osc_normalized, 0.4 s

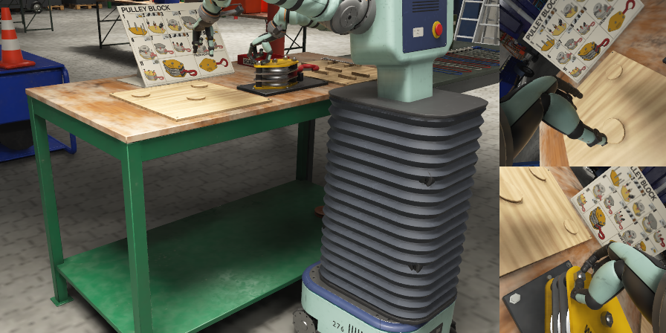R 436 171 942, 0 1 -100, 95 32 1, 5, tips 13 27 91, 15 52 92, 6 38 53. L 453 391 1003, -1 0 -100, -100 0 1, 48, tips 13 2 105, 12 -81 106, 5 -37 62. Base. Camera -872 1376 1248, 70 -62 -35, -66 -75 1

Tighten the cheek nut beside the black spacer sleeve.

[-0.003, 0.001, 0.000, -0.001, 0.002, -0.350, 1.00, 0.000, 0.000, 0.000, 0.000, 0.000, 0.000, 0.000, 0.000, 0.000, 0.000, 0.000, 0.000, 0.000, 0.000, 0.000, -0.19, 0.000, 0.000, 0.000, 0.000, 0.000, 0.000, 0.000, 0.000, 0.000, 0.000, 0.000, 0.000]
